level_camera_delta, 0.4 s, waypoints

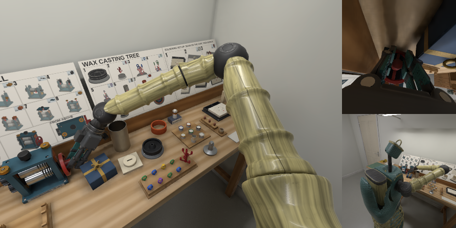R -381 519 408, -56 72 -41, 58 -1 -82, 25. Base. Head -26 35. Camera 567, 0 58 81, 100 0 0

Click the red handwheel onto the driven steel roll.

R500499500499500501515 E500500
